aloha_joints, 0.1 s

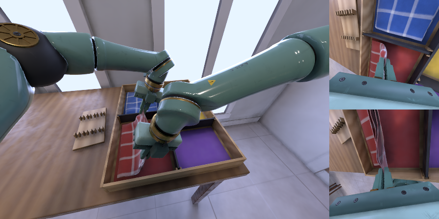R joints 133 16 -109 122 -90 50 77, 386 58 107, -2 42 -91, 18 -89 -42, 4. L joints 129 1 -123 67 -102 116 -155, 577 94 108, -12 40 -91, 13 -90 -42, 4. Torso joints 175. Base. Head 0 42. Camera 228 0 433, 74 0 -67, 0 -100 0
[2.248, 0.013, -2.152, 1.172, -1.783, 2.033, -2.702, 0.04, 2.322, 0.274, -1.910, 2.130, -1.570, 0.868, 1.341, 0.03, 0.175, 0.000, 0.000, 0.000, 0.000, 0.732]

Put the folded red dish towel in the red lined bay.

[2.209, -0.009, -2.141, 1.145, -1.788, 2.003, -2.672, 0.02, 2.306, 0.283, -1.948, 2.144, -1.604, 0.857, 1.349, 0.00, 0.175, 0.000, 0.000, 0.000, 0.002, 0.733]
